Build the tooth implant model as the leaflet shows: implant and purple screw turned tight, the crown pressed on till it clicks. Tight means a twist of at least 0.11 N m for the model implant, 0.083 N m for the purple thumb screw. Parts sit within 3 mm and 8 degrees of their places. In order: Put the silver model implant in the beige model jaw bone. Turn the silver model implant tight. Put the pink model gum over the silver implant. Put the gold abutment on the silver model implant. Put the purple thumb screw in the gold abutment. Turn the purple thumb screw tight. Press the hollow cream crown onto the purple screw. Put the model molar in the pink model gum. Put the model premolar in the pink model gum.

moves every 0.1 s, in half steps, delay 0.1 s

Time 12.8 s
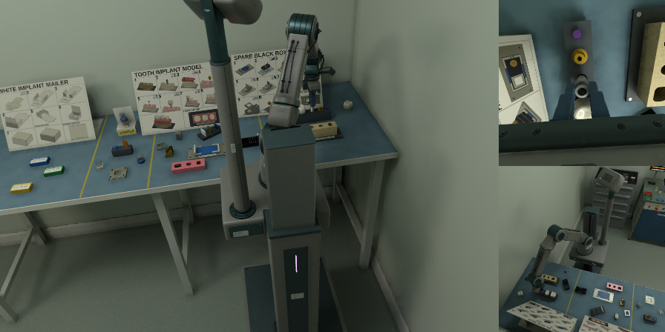C538 R549734649500600500511500401019e531620581

R508470458500476500500
R514476427500456500500
R517486400499432502500
R519496385497414500500
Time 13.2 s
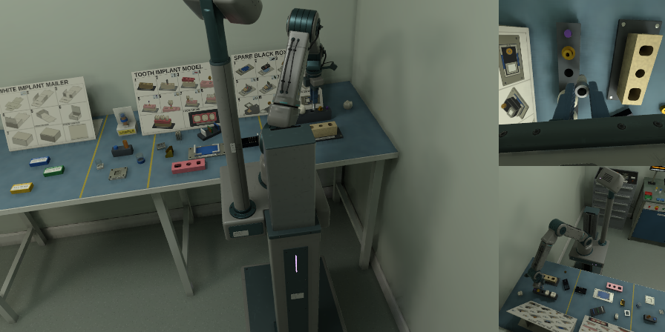C538 R550727640500600501529501404019e532613572

R517506397498418499500
R513514419500434500500
R507520452499460502500
R503520480497482500500
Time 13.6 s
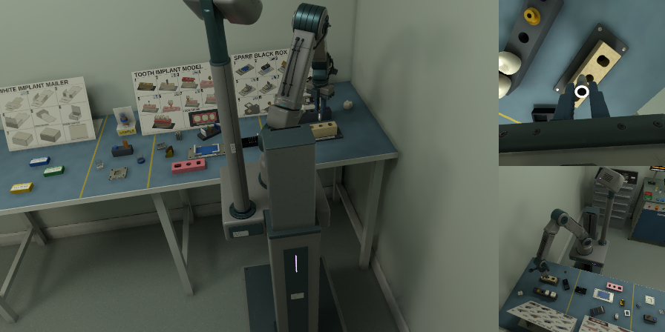C538 R554728618500600501577501436019e536606558

R499512494498494499500
R500504497500498500500
hold
hold
